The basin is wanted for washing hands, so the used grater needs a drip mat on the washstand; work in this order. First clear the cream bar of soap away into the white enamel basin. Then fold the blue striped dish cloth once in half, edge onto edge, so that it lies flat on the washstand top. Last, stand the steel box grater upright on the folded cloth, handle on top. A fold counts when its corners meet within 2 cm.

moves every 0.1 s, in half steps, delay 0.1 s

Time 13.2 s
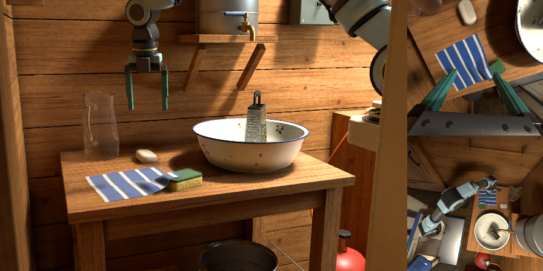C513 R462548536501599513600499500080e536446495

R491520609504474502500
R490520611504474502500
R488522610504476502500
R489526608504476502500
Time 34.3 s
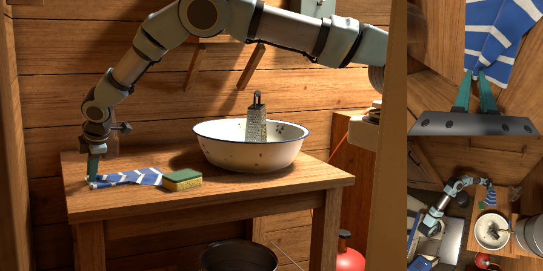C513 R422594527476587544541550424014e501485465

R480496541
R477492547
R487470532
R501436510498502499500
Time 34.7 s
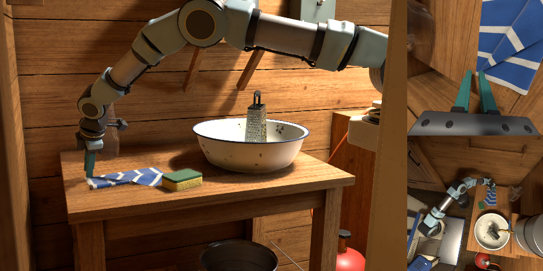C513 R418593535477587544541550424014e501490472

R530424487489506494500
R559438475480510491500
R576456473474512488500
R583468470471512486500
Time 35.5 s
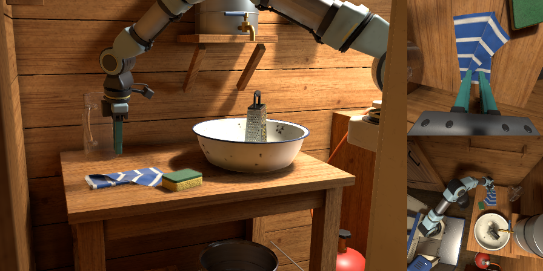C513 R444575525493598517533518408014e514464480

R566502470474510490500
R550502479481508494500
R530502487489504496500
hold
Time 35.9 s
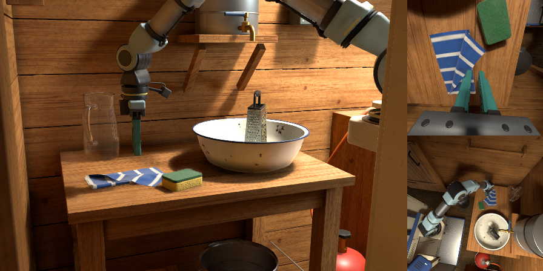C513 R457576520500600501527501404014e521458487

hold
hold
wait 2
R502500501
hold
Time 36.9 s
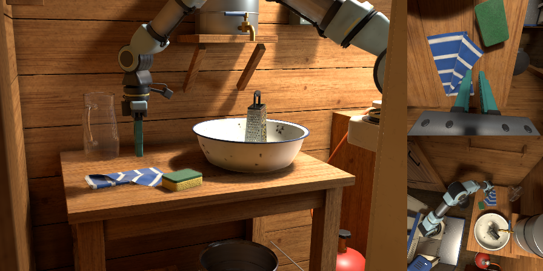C513 R458577520500600500528500404019e520458487

R538562498500480500500
R533564498500484500500e491520513
R523556499499488502500e488522509
R512544500e489522508
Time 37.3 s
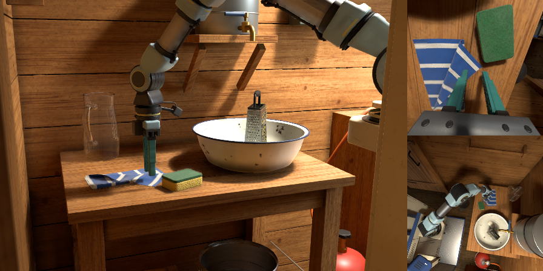C513 R465590520500600500541500409030e519462491

R504532500500498500500e492520507
R501516498e495512504
hold
R501506498500500500500
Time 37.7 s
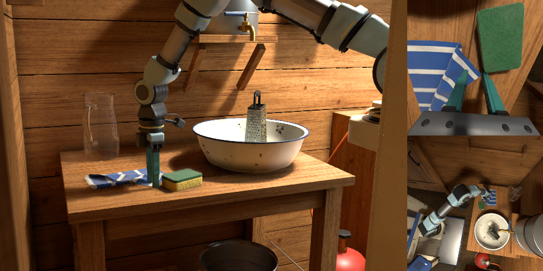C513 R466597520500600500544500410030e518465492

hold
R502506496500500500497
hold
R502506496498500499497
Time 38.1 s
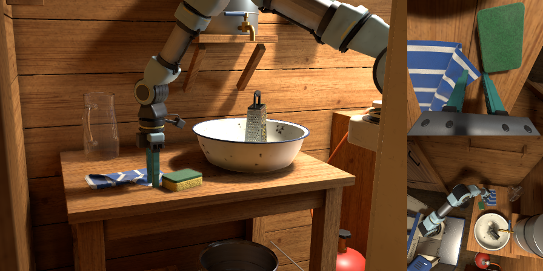C513 R466597520499600501544501410027e518465492

hold
R503506499498500499497
hold
R504506497498500499497
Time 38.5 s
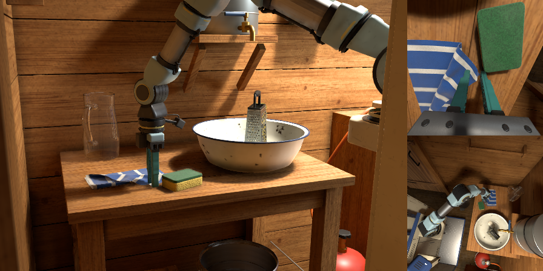C513 R466597520500600500544500410022e518465492

hold
R504506497500502500497
hold
R504506497499500497497
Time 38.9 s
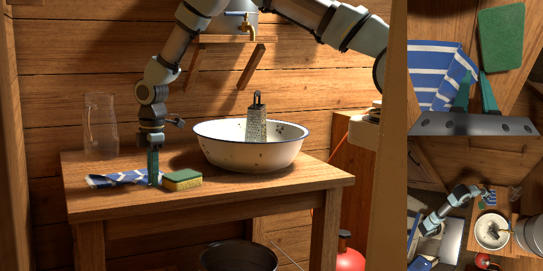C513 R466597520499600501543501410016e518465492

hold
R502506496498500499497
hold
R502506496500500500497
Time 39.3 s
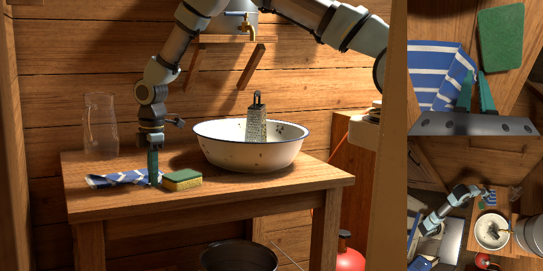C513 R466597520500600500544500410011e518465492

hold
R504506497498500499497
hold
R503504499500502500500
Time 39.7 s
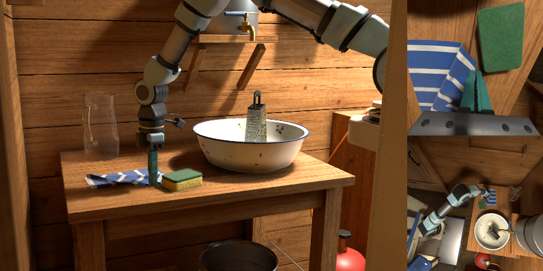C513 R466597520499600500544500410002e518465492

R501486507504508502500
R498464520510516503500
R495446534513524505507
R494442545518528505500
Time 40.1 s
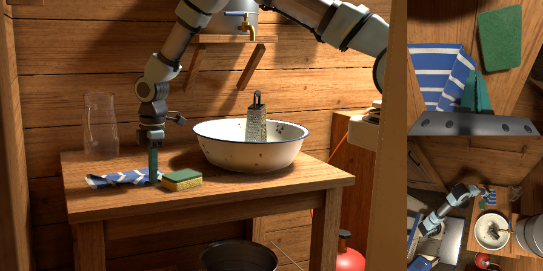C513 R466594522498600504539504408002e518463490

R493452555520530504500
R490462560522532505500
R491472563521532503500
R491480563521530503500
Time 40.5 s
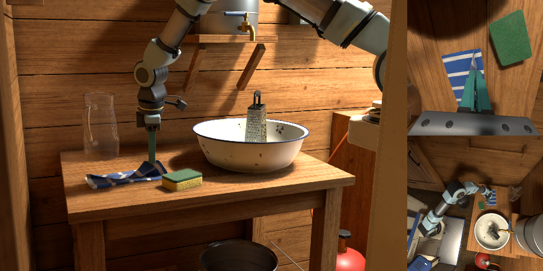C513 R464583535497598520514520403002e517460481

R491492559522530501500
R493504551523532499500
R493520542522532498500
R496530537522530498500
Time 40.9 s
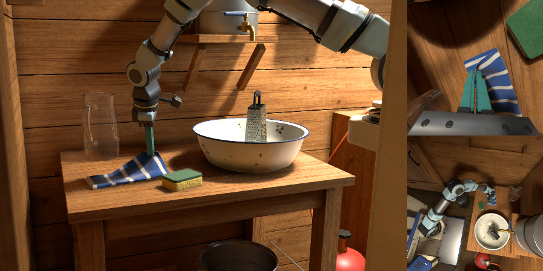C513 R462582547504594535491535407002e510469475

R498536529520526497500
R497538521515522497500
R498536517513518498500
R499530511510514499500
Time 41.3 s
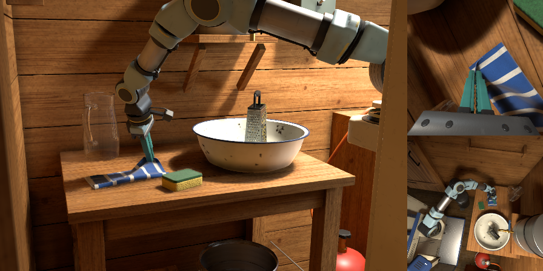C513 R461591553513588545475547415002e503484471

R500518504505508498500
hold
hold
hold
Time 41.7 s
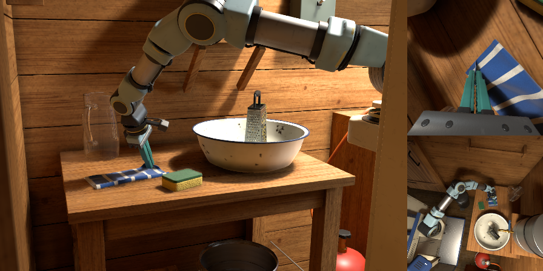C513 R460594554516587547471550418002e501488470

hold
R502498501500500500511
hold
hold
hold
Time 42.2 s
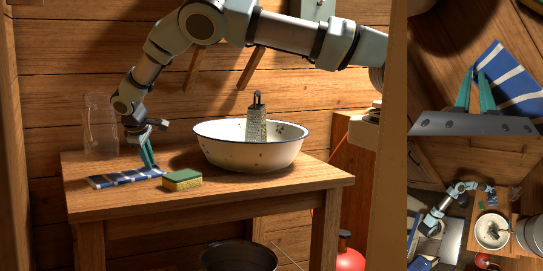C513 R461594554516587547471550418013e501488471

R503498504
R505496521
R507494538
R507494542
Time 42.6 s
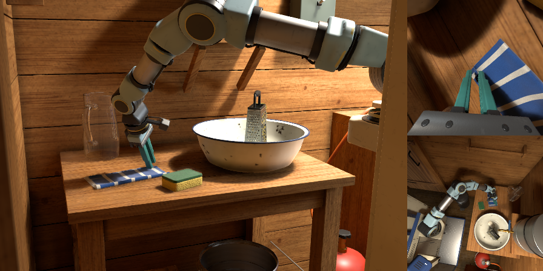C513 R461594557517587547471550418013e502488472

R505496537
R507504529
R508512523
R505508512
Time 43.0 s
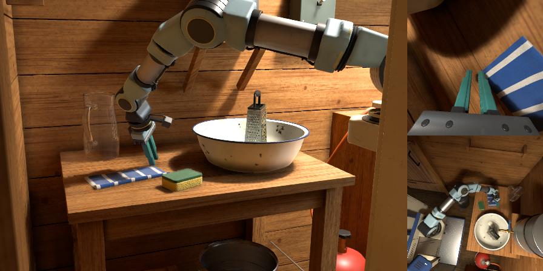C513 R462595565517587547471550418013e503491479

R503496504
R502482501
R503460499499500502500
R502434496492500502500
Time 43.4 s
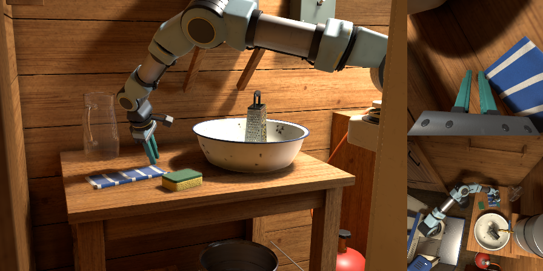C513 R463591565516587547471549418013e503487479

R501420489484500505500
R501418485477500508500
R502426480472500510500
R503436481469500511500
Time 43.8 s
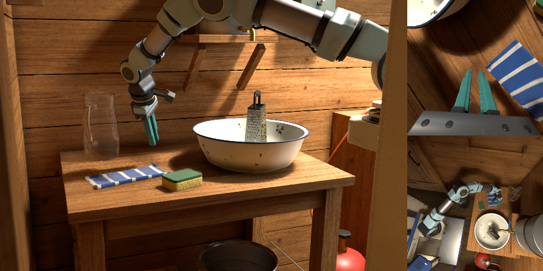C513 R463574562511594533469535411013e511472485

R503444481469500511500
R502454483475500509500
R501466489480500507500
R501482494
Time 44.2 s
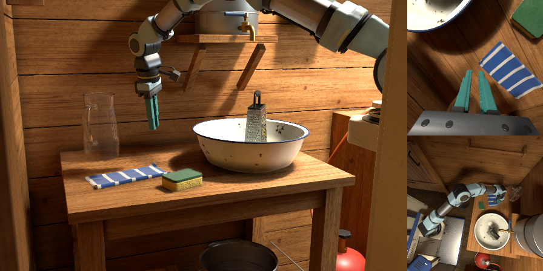C513 R463565559505599515468515407013e518464493

hold
hold
hold
R522492494497508501531e505486491
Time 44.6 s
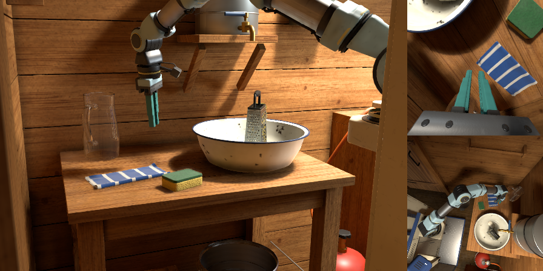C513 R463564559505599513467514406013e519464493

R545482488495518502500
R566470484492526502500
R581464481490530501500
R589462478489534503500
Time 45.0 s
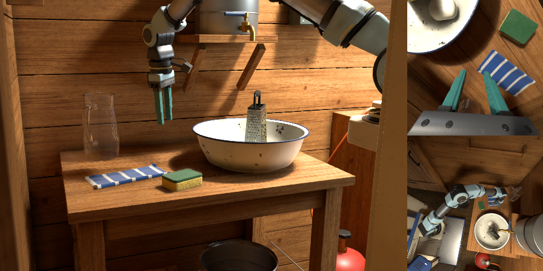C513 R474560556505600508454509412042e523458491

R592462477490536506500
R592462477490536506500
R592460477489534503500
R590462476488534505500
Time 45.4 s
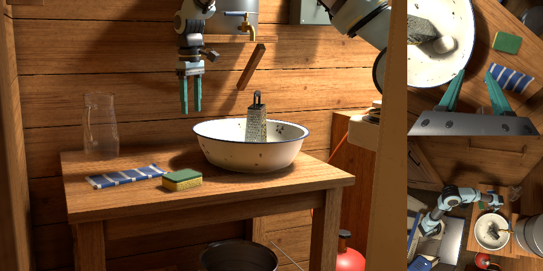C513 R496551551501600499430500429044e537440488

R590462476490534506500
R592460477492536507500
R589462478492534507500
R587462482491534509500
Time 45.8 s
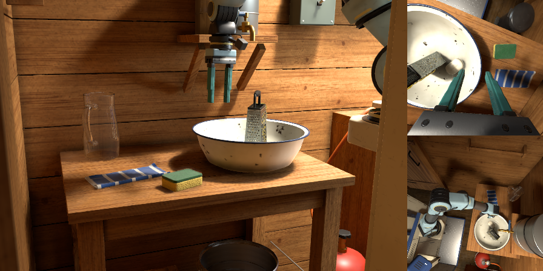C513 R515543546494600493414492450044e552429484

R587464486492536510500
R587466495492534510500
R582468508492534510500
R578472524494534511500
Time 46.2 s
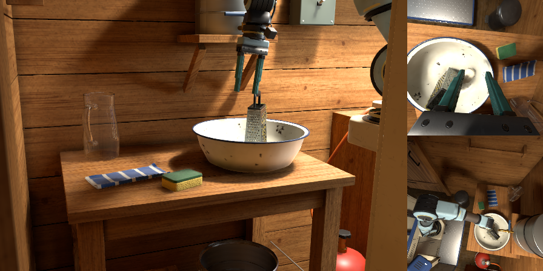C513 R532536545486598490406483471044e563423482

R575478539496534511500
R571484554496534511500e514504524
R562486570498534512500
R551492587498532512500
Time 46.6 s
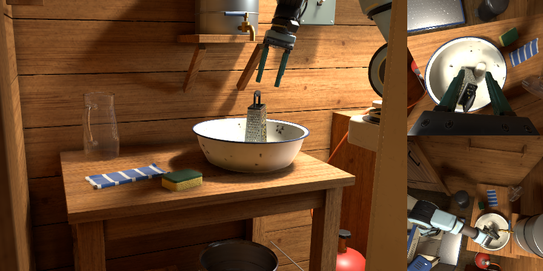C513 R547532555475596492403474497044e571421484

R538498598498530512500
R505504596500530509500
R478504586502530505500
R465504560503524504500
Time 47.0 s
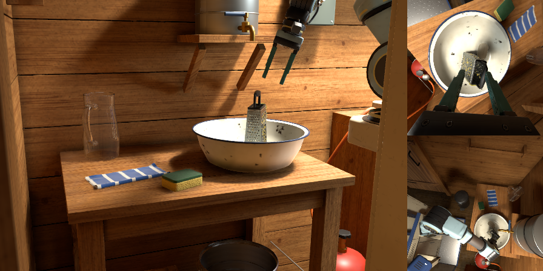C513 R550532577466594499408467522044e567429499

R470502538501516503500
R481500517502508501500
hold
hold
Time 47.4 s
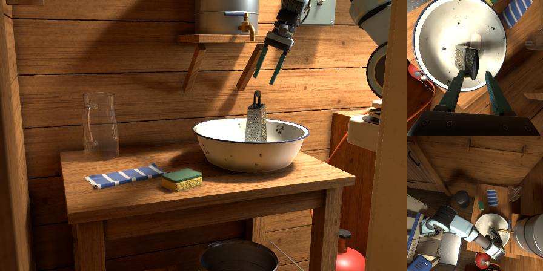C513 R546533583465594502410466528044e565431502

hold
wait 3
R499498497
hold
hold
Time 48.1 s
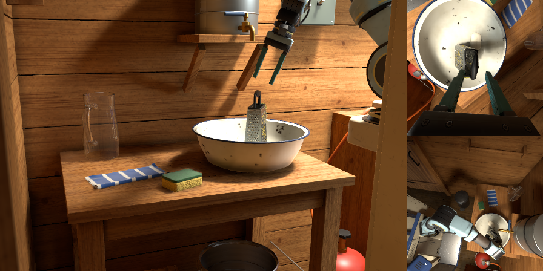C513 R546533582465594502410466528044e565431501

hold
R496520500
R490542501
R485552503
R483552502
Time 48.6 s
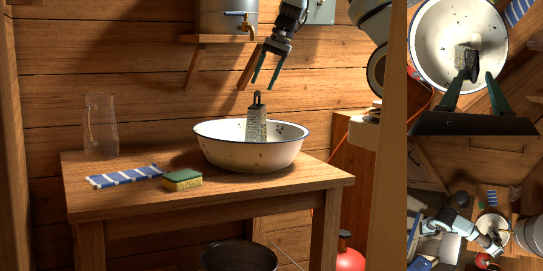C513 R545539583465594502410466528044e564433503

R486544501
R488534500
R494518499
hold
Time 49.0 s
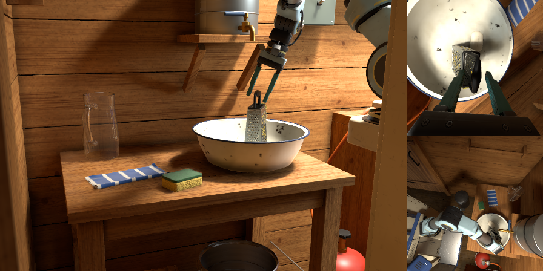C513 R541548583465594502410466528044e561437508

hold
R500498500
R500498500500500500460
R500498500500500500460
R501498498500500500462
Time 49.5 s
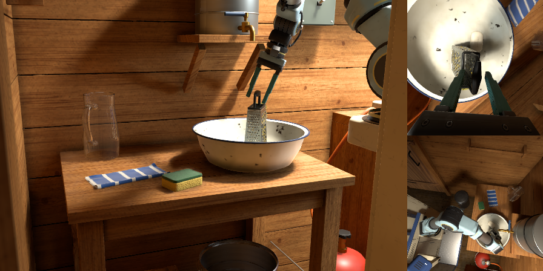C513 R541548583465594502410466528034e561437508

hold
hold
hold
R500496500
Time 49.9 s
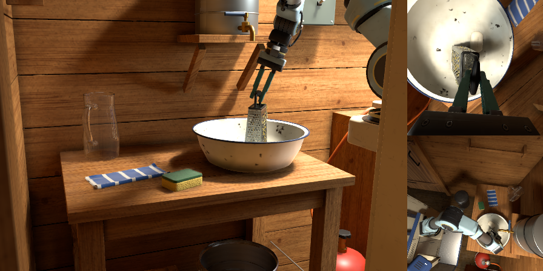C513 R541548583465594502410466528018e561437508

R503478499
R505454496
R517432486500502500500e513470464
R530416475500504500500
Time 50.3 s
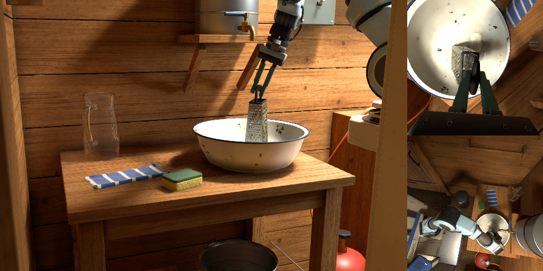C513 R543540582465594502410466529018e562433503

R541410467500506500500
R543412462500506500500
R526416453500508500500
R500426441499512502500
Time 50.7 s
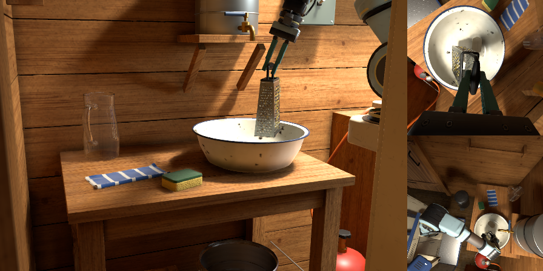C513 R550521573465594504412466533018e571423489

R462452440500514500500
R430476441500514500500
R413488443500514500500
R410490444499516502500
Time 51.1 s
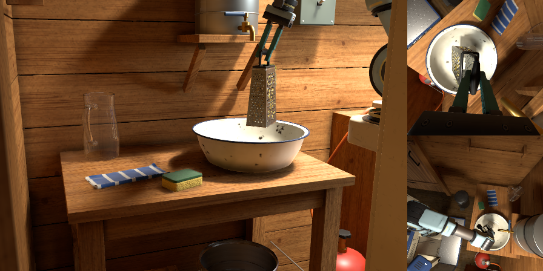C513 R538514561466594508416466543018e576418475

R406492451499516502500
R404492459499514502500
R401494469499514502500
R399494477500516500500
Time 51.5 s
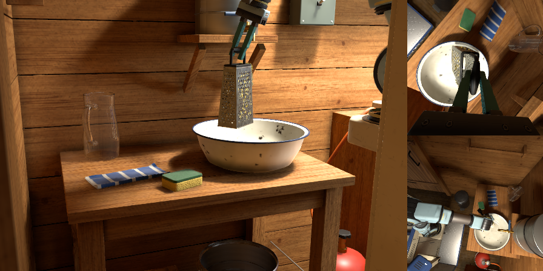C513 R517513551467594511422466552018e574417470

R397496485500516500500
R396496491502514501500
R395502495502514501500
R397506496499516502500e421532494
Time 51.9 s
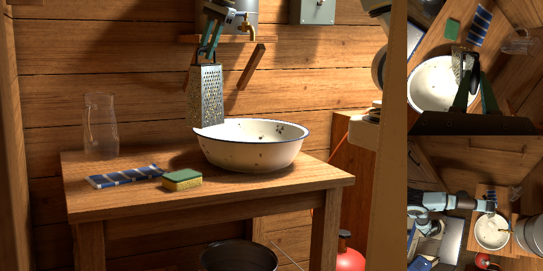C513 R497513549468594515427466560018e565420469

R398514495499516502500e420536493
R399520488502514501500
R404530484502514501500
R407538479500514500500
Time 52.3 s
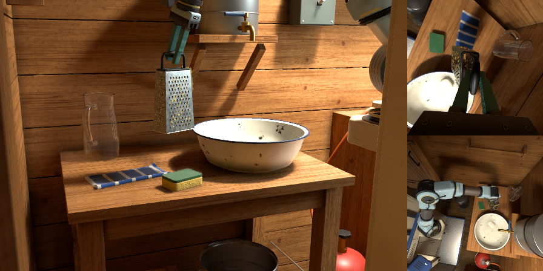C513 R472518547470594519436466569018e544430468

R410544476500514500500
R413546475502514501500
R419550474502512501500
R427554476499512502500
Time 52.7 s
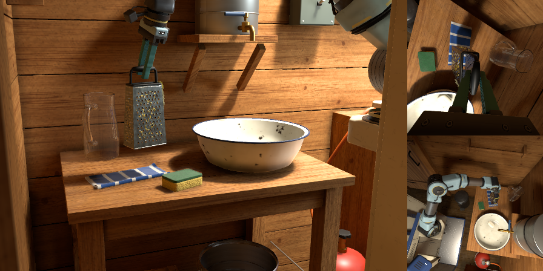C513 R453529541473594522443466575018e529441465

R443564483499508502500
R466568491502506501500
R486556497
R497542496500500500500
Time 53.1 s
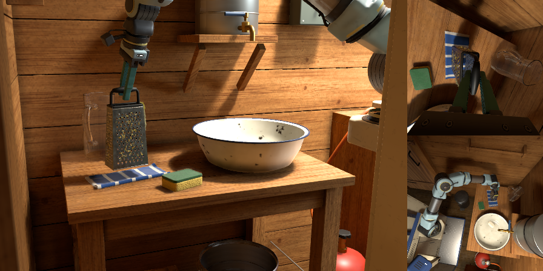C513 R444543538473593524447465578018e520450464

R503528499
R503520499
R503510499
hold
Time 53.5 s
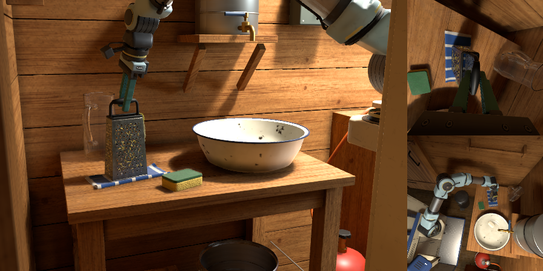C513 R444548538473594523447466578018e519452465

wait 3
R502498501
hold
R504496502
hold
hold
